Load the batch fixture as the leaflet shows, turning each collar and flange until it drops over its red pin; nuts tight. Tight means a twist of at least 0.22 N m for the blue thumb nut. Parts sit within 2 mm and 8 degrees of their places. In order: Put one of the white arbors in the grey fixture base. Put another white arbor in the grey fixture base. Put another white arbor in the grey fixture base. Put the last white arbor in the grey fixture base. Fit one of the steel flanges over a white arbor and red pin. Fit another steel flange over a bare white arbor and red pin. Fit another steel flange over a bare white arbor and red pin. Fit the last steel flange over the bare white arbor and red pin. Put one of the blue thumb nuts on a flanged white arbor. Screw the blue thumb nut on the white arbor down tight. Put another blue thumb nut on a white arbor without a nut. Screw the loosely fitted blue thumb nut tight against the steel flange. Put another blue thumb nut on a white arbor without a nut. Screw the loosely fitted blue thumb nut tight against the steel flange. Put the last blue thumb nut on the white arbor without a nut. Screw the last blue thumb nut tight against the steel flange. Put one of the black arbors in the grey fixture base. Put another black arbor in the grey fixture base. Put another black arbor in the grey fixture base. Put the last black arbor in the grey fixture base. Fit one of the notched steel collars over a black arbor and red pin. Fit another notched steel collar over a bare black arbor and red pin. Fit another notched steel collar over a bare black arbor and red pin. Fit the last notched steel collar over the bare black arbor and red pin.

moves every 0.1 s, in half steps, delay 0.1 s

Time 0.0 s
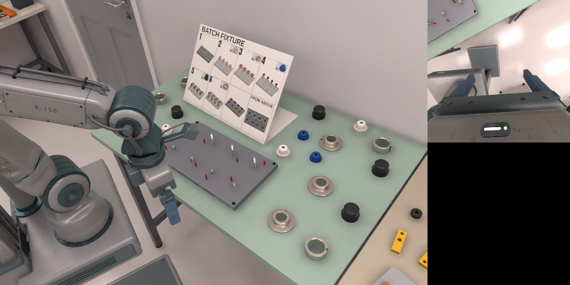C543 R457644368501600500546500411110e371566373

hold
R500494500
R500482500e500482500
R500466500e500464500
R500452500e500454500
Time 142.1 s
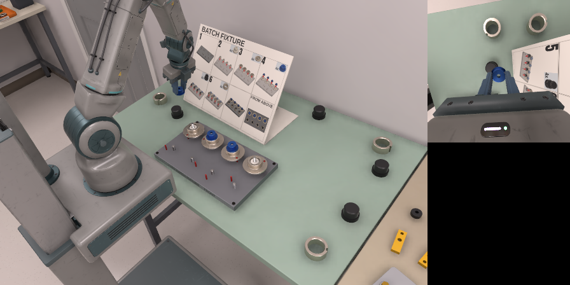C543 R450685519479596518565499576028e455560454

R546498372501444502500
R544500379498446501500e524494424
R537506391498452501500
R524522426498466501500
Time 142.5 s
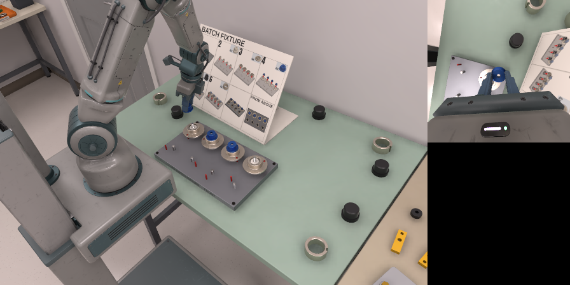C543 R458685494474596509531499595028e461558437

R515534460500482500500
R506528486
hold
R500500500
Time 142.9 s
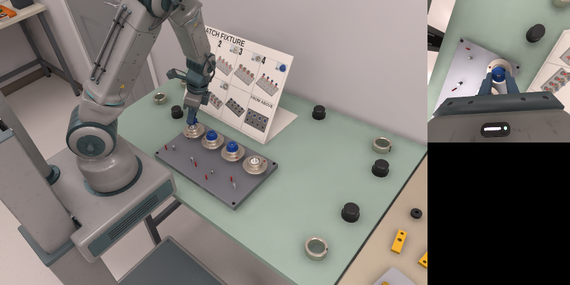C543 R459690488473596507523499597028e465561436

R502498501500500500500
hold
R500500500
R498504501499500498500
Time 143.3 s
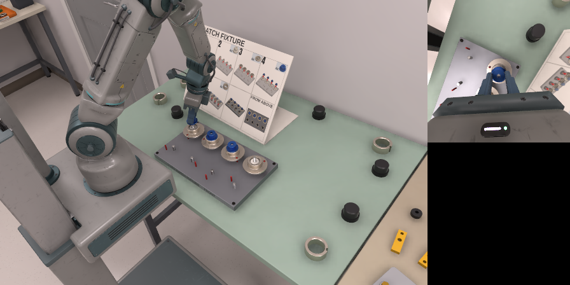C543 R460690488473596507523499597028e465561436

R500510500498500494500
R500512500
R500514500
R500514500
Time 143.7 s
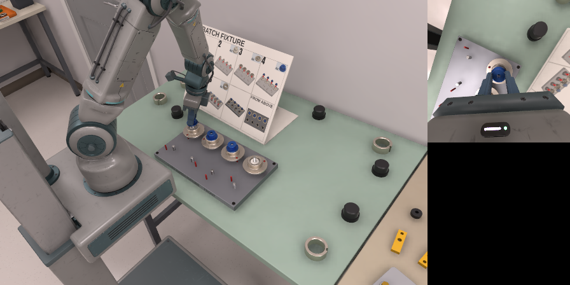C543 R460692489475597506523500597028e465561439

R500514500
R500512500
R500510500
hold
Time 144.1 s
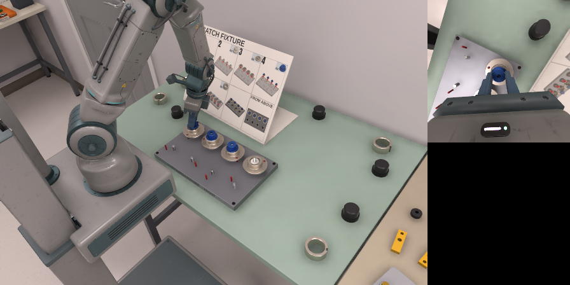C543 R460695489475597506523500597028e466563440

hold
R500506500500500500514
hold
hold
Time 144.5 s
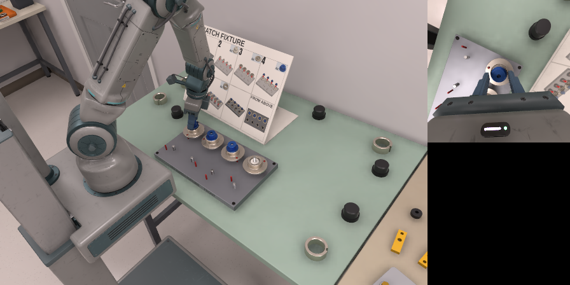C543 R460695489475597506523500597042e467563440

hold
R502498499498494494500
R502498499498484486500
R500498500497468476500
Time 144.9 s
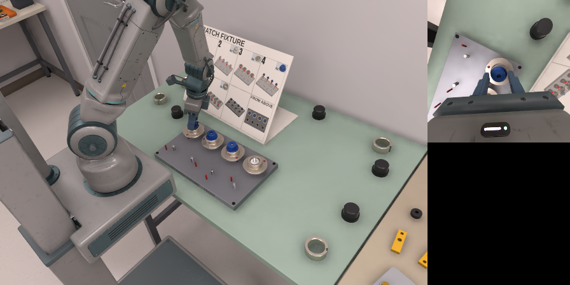C543 R460695489479598504518500598042e464562442

R499498498498450465500
R500498500503428468500
R501496502505406480500
R504498499504392493500
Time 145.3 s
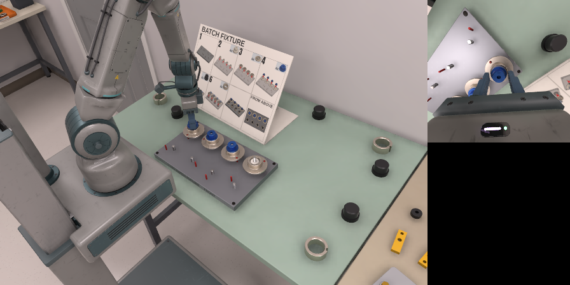C543 R460695489499600500459500591042e454558449

R503500497501386498500
R499500498502386499500
R498500501500388500500
R500500500500404500500
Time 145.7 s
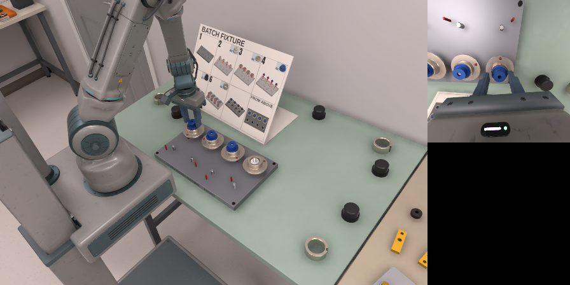C543 R460695488500600500409500541042e461560444

R502500501500426500500
R500500500501454502500
R500500500501480502500
hold
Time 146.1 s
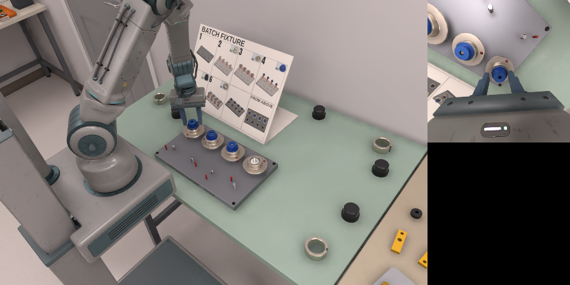C543 R460695488499600500400499504042e465562441

hold
hold
R500500500500500500460
R500500500500500500460
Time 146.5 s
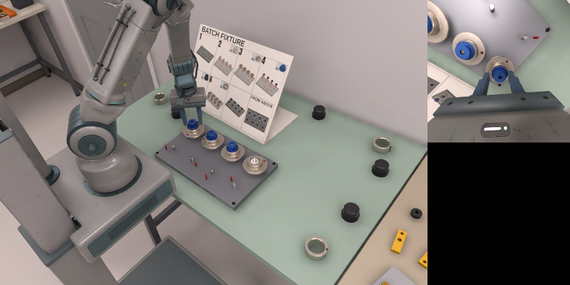C543 R460695489499600500400499504037e465562441

R500500500500500500463
hold
R504500499499528498500
R504500499499576498500
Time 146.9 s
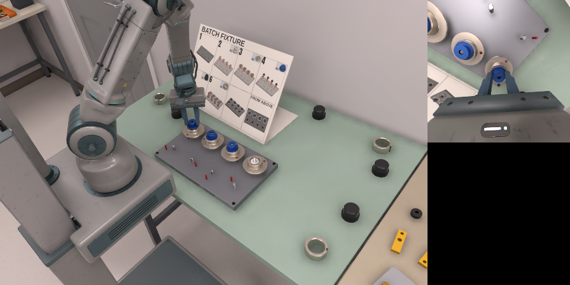C543 R459695489499600500401499510028e464562441

R504500499499612498500
R504500499498624499500
R504500499498624499500
R504500499498626499500
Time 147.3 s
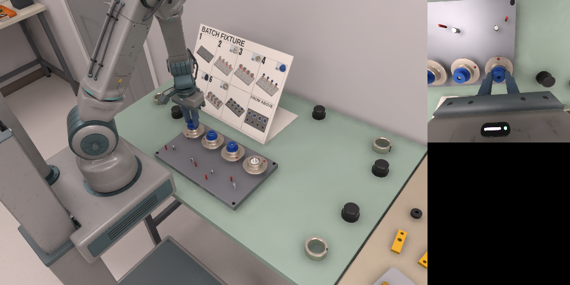C543 R459695489499600501450499587028e457558447

R504500499498626499500
R504500499498626499500
R504500499496626499500
R504500499496626499500
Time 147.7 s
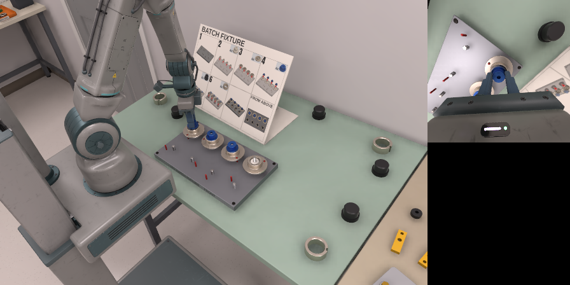C543 R459695489499600501526499596028e450556452

R504500499496626501500
R503500497496626501500
R503500497496626501500
R503500497496626501500
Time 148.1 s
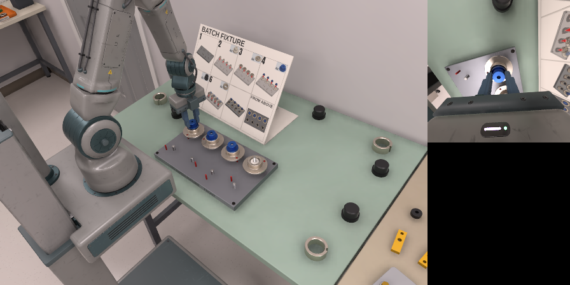C543 R460695489500600501592500539028e443555457

R503500497496626501500
R503500497496626501500
R503500497498626501500
R503500497498626501500
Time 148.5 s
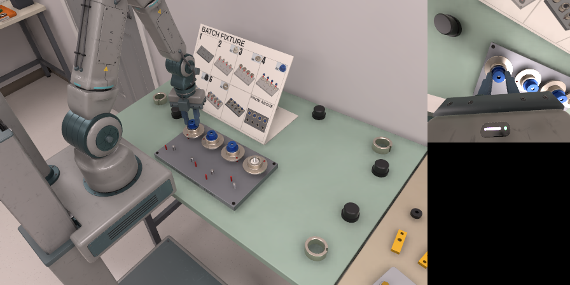C543 R460695489500600501588500453028e437555462

R503500497498626501500
R501500498498626501500
R501500498498626501500
R501500498498626501500
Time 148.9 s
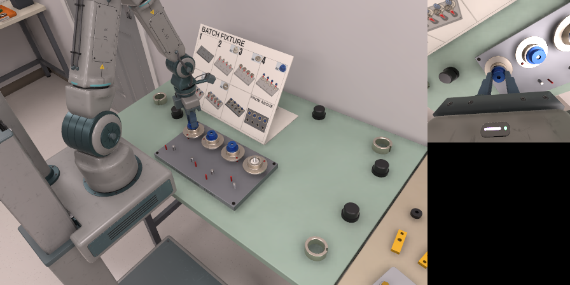C543 R460695489500600501506501400028e432556466

R501500498498624501500
R501500498498624501500
R501500498496624501500e458512533
R501500498496624501500
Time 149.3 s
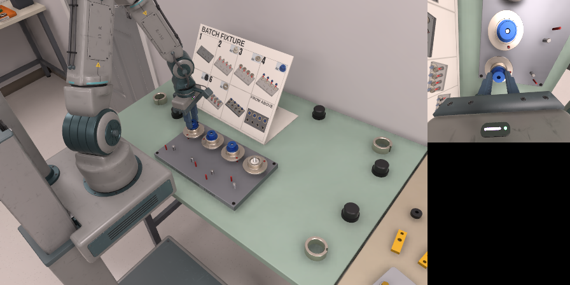C543 R460695489500600501434501425028e425557471

R502500499496624501500
R504500499496624501500
R504500499498624501500
R504500499498624501500
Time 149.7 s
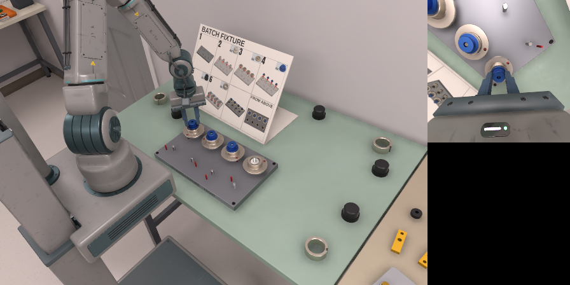C543 R460695489500600501401499516028e417560478

R504500499498624501500
R504500499498624501500
R504500499498598501500
R504500499498550501500
